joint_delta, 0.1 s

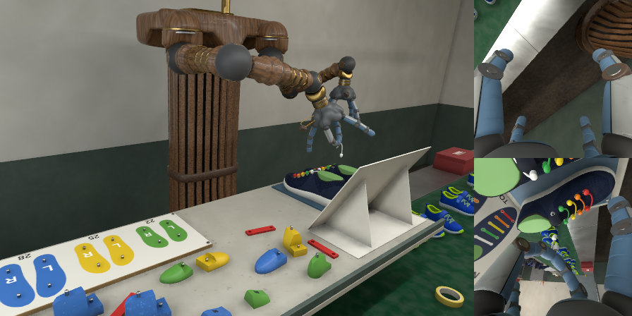R joints 16 92 -99 118 63 -58 -3, 549 218 209, 25 47 -85, -46 83 32, 0, tips 0 -8 163, 131 0 168, 0 8 163, -131 0 169. L joints -57 -66 103 135 81 -116 97, 267 606 220, 0 0 -100, 0 -100 0, 195, tips 0 110 179, 110 0 179, 0 -110 179, -110 0 179. Torso joints 489. Base. Camera 1336 -947 557, -74 60 -31, 62 79 4

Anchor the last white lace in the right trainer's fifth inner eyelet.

R451501488421569515397500t500502499i500500500m500497498r501500501 L500501499500500500500500 B500500500
